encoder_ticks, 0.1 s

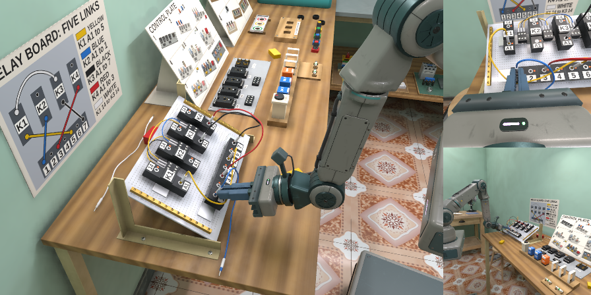R joints -39 51 0 122 26 -67 -4, 577 301 81, 93 22 -29, 24 -97 0, 5. Torso joints 528. Base. Camera 298 831 708, 36 -68 -64, -88 -47 -1
1610,2625,2053,3439,2349,1290,2006,5,528,0,0,2048

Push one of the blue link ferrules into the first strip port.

1612,2637,2052,3427,2345,1290,2007,0,528,0,0,2048
